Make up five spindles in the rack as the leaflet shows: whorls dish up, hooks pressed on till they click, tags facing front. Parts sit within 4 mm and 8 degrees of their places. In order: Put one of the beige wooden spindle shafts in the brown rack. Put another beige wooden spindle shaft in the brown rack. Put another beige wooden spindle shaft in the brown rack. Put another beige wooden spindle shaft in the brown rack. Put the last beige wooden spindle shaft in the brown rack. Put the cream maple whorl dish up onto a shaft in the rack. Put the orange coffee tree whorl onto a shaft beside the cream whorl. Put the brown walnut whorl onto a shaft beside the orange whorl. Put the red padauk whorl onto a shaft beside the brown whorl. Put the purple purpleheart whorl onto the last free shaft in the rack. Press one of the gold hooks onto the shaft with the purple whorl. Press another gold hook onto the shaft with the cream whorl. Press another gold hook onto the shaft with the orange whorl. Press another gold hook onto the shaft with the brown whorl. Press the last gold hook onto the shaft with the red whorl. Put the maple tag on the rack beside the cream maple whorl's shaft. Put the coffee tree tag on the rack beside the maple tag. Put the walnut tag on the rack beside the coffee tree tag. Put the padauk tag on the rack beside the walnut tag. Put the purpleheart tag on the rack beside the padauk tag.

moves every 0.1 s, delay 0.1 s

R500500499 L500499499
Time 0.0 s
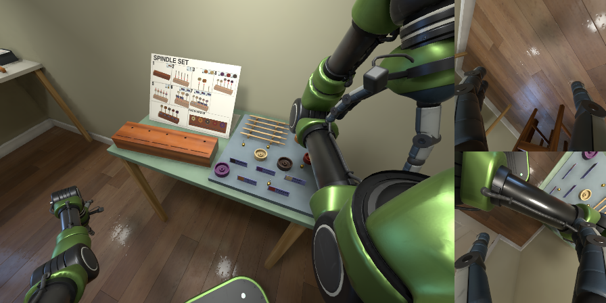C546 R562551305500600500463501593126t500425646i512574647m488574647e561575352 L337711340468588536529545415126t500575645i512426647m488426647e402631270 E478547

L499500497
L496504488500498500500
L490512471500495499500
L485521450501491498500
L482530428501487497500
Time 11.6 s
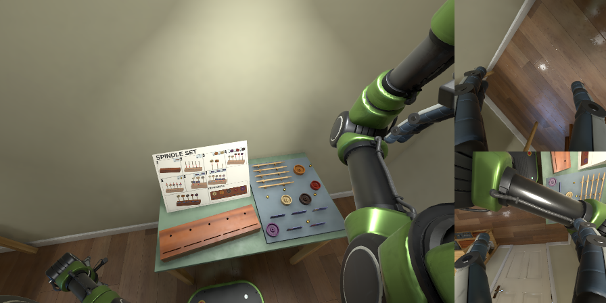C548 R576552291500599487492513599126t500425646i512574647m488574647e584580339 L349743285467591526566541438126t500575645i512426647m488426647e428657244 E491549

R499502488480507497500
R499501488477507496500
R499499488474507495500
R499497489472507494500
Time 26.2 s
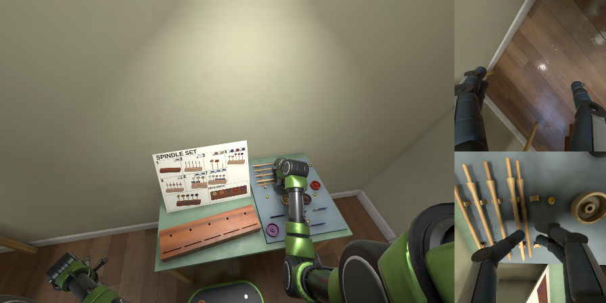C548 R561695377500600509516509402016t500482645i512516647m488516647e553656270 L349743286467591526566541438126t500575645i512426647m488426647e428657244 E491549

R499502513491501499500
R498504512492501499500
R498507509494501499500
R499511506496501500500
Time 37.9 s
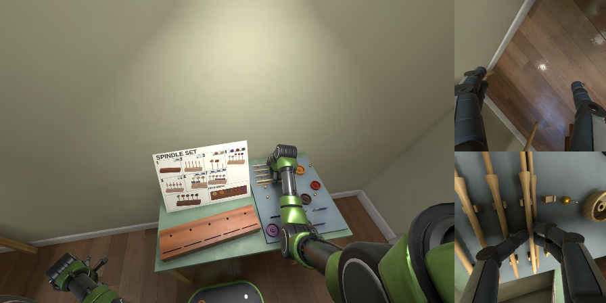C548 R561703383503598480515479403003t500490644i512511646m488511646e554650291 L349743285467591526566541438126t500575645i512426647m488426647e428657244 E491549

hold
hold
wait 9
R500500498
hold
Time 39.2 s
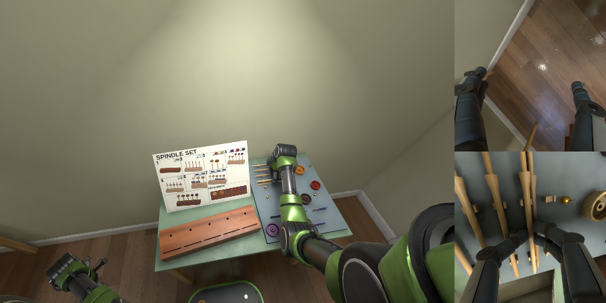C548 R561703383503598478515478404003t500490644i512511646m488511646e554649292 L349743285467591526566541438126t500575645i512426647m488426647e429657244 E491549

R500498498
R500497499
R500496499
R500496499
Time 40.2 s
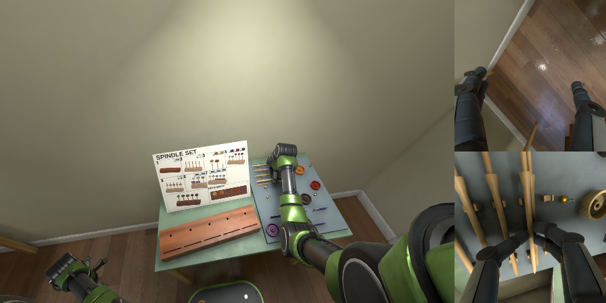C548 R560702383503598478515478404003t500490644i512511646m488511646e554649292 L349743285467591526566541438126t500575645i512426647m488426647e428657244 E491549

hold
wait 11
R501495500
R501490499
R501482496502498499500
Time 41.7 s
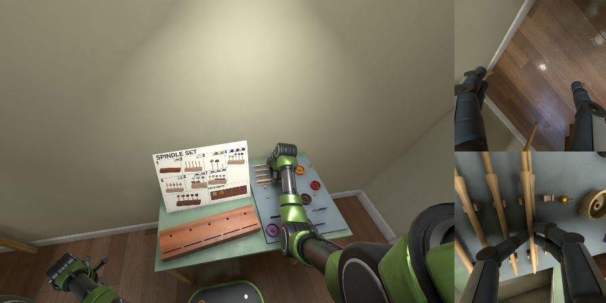C548 R560701383503598478515478404003t500491643i512511646m488511646e554649292 L349743285467591526566541438126t500575645i512426647m488426647e428657244 E491549

R502476490504495499500
R502472483508491498500
R502471477512489497500
R499473474514487497500
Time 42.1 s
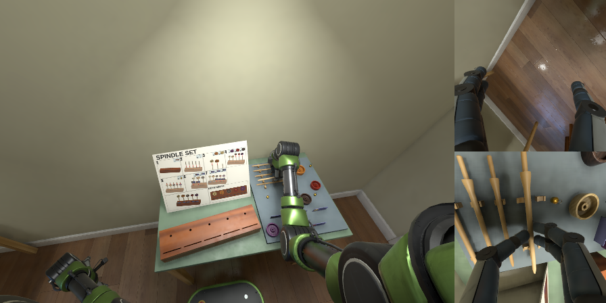C548 R561694381505598483519482404003t500491643i512511646m488511646e554651288 L349743285467591526566541438126t500575645i512426647m488426647e428657244 E491549

R496475474515486496500
R491479476515485497500
R486482478515485496500
R482484479515486497500
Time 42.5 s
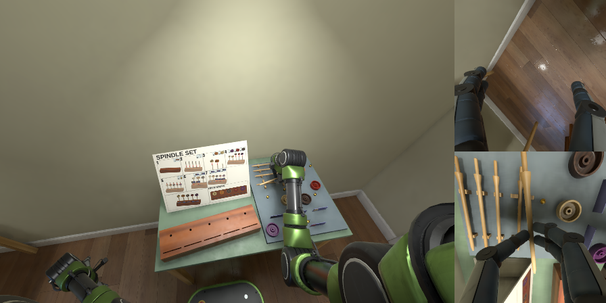C548 R560685373511599502534498406003t500491643i512511646m488511646e552656274 L349743285467591526566541438126t500575645i512426647m488426647e428657244 E491549

R480484480515486497500
R480484480515486497500
R479485480515485497500
R479486480515485496500
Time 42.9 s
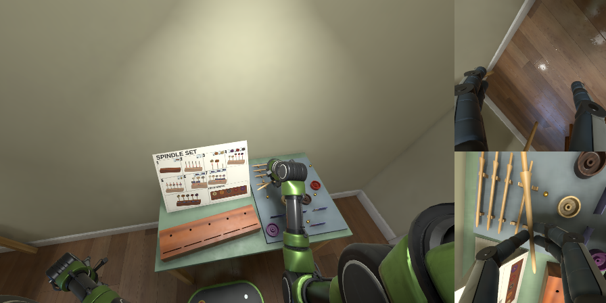C548 R553680367513597521550512414003t500491643i512511646m488511646e551658259 L349743285467591526566541438126t500575645i512426647m488426647e429657244 E491549

R479487481515486497500
R479487481515486497500
R480487481515486497500
R480487481516485497500
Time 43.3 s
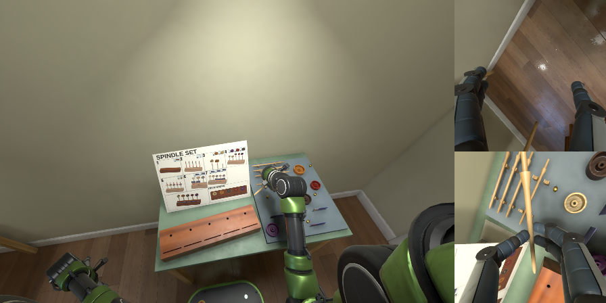C548 R545675361512591540564524427003t500491643i512511646m488511646e551658245 L349743286467591526566541438126t500575645i512426647m488426647e428657244 E491549

R480486481516485497500
R480486480516486497500
R480487480515486497500
R477489480515486497500
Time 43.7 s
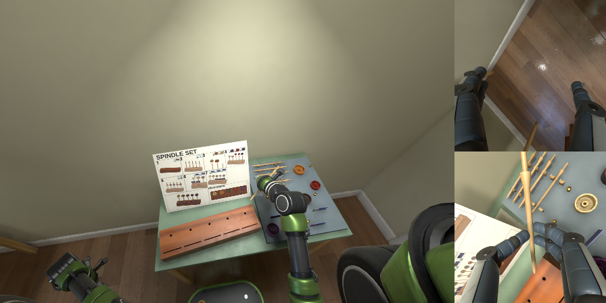C548 R538670355507581558577532445003t500491643i512511646m488511646e552655231 L349743286467591526566541438126t500575645i512426647m488426647e428657244 E491549

R475491480515486497500
R470492480515486497500
R468493479514486497500
R464495478514487497500
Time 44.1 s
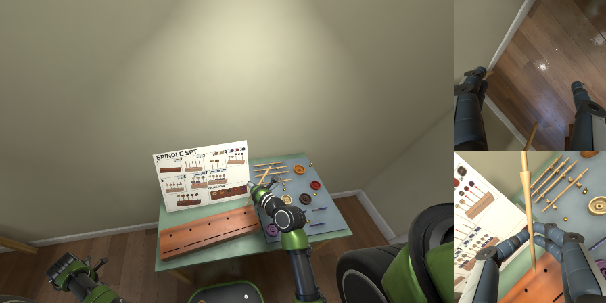C548 R529666349500569572586537465003t500491643i512511646m488511646e555652219 L349743286467591526566541438126t500575645i512426647m488426647e428657244 E491549

R460497478514487497500
R457499478514487497500
R456500478513487497500
R456501478513487498500
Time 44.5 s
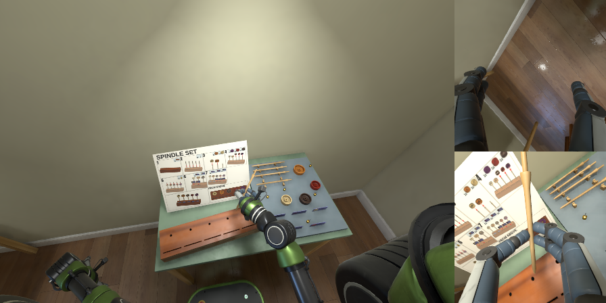C548 R515665343491557582592537484003t500491643i512511646m488511646e564648213 L349743286467591526566541438126t500575645i512426647m488426647e428657245 E491549

R456500479513487498500
R456500479513487498500
R457500479513487497500
R456501479513487497500
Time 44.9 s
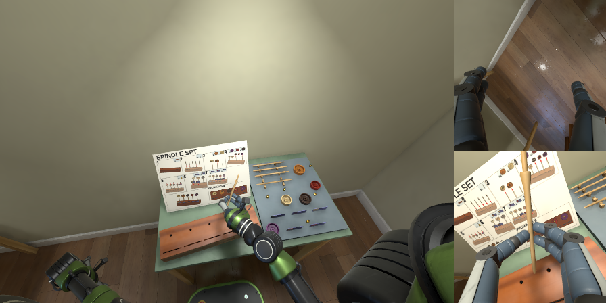C548 R500665336480544587594535504003t500491643i512511646m488511646e576647216 L349743286467591526566541438126t500575645i512426647m488426647e428657245 E491549

R456500479513487497500
R455500479513487497500
R454499479513487497500
R455499479513487497500
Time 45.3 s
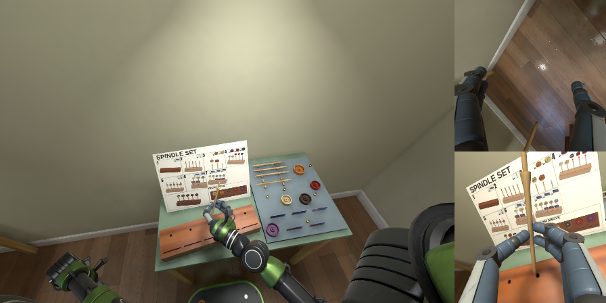C548 R484665329468531589593529523003t500491643i512511646m488511646e582648224 L349743286467591526566541438126t500575645i512426647m488426647e428657245 E491549

R456499479513487497500
R457500478513487497500
R457500478513487497500
R457500478513487497500
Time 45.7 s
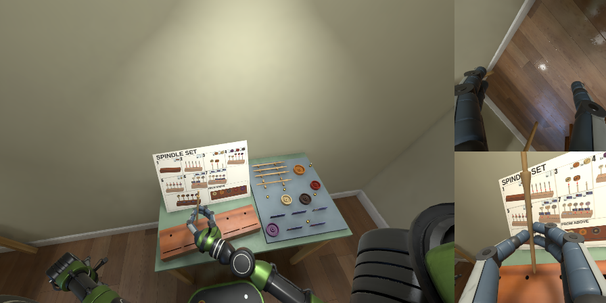C548 R469665322456519588589520540003t500491643i512511646m488511646e581651233 L349743286467591526566541438126t500575645i512426647m488426647e428657244 E491549

R457499480513487497500
R457499480513487497500
R458500481513487497500
R463503483511489498500
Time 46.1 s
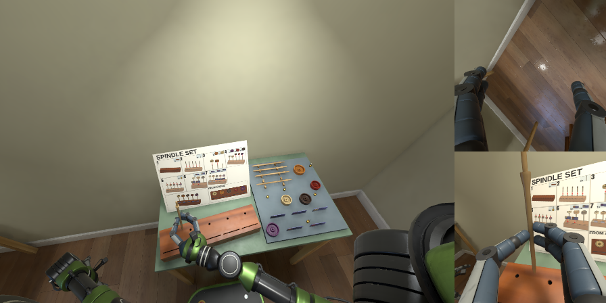C548 R453665315444508583583510555003t500491643i512511646m488511646e576654241 L349743286467591526566541438126t500575645i512426647m488426647e428657244 E491549

R471506487509491499500
R482509492505494499500
R493510497
R499507499
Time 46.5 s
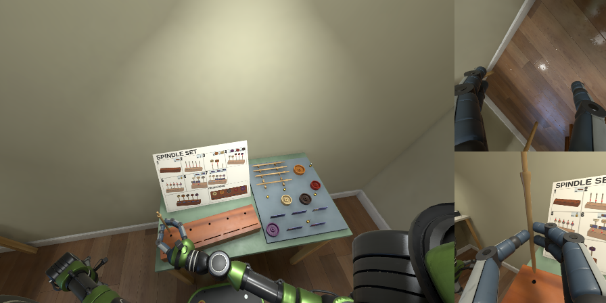C548 R442666310435500576576501565003t500491643i512511646m488511646e570656245 L349743286467591526566541438126t500575645i512426647m488426647e429657244 E491549

hold
hold
hold
hold
R500502499501500500500
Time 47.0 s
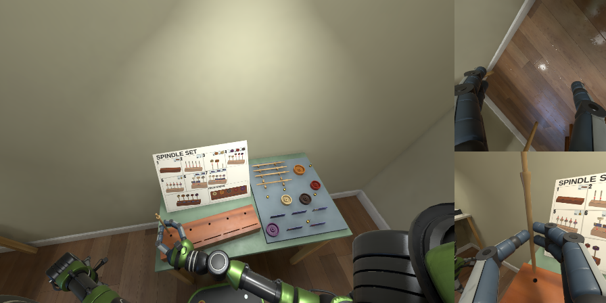C548 R441668310435500576576500565003t500491643i512511646m488511646e569656245 L349743286467591526566541438126t500575645i512426647m488426647e428657244 E491549

R500504498501500499500
R500506498
R500506498501500499500
R501506499
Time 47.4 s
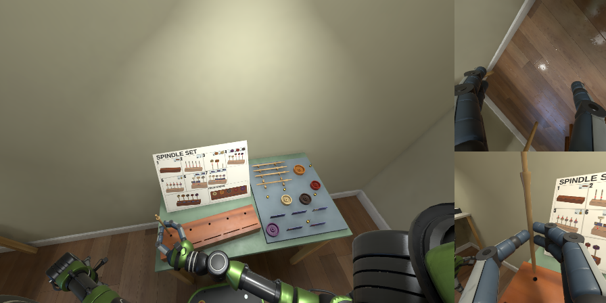C548 R441670310435500576576499565003t500491643i512511646m488511646e569656245 L349743286467591526566541438126t500575645i512426647m488426647e429657244 E491549

R501506499
R501506499
R500506499
R500506499
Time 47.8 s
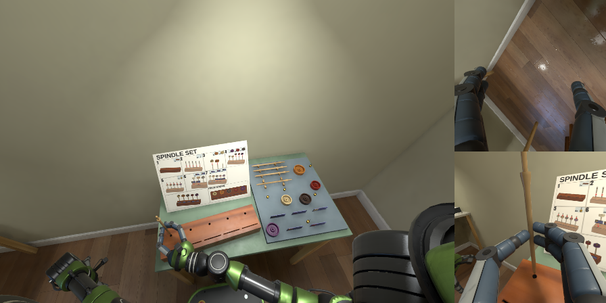C548 R441672310435500576576498565003t500491643i512511646m488511646e569656245 L349743286467591526566541438126t500575645i512426647m488426647e429657244 E491549

R500505499
R501504499
R501504499
R501504499
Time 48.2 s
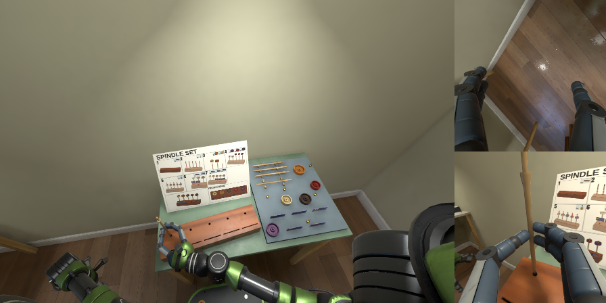C548 R441674310435500576576498565003t500491643i512511646m488511646e568656246 L349743286467591526566541438126t500575645i512426647m488426647e429657244 E491549

R501504499
R501504499
R501503499
R501504499
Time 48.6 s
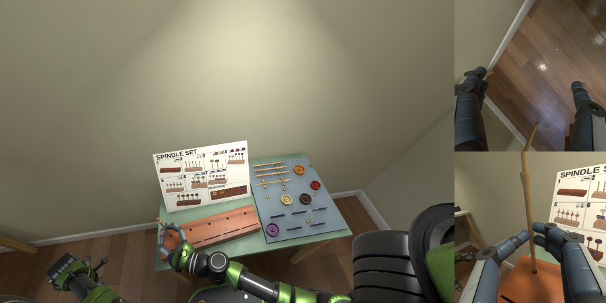C548 R441675310435500576576498565003t500491643i512511646m488511646e568656246 L349743286467591526566541438126t500575645i512426647m488426647e429657244 E491549

R501504499
R501505499
R501505499
R501505499
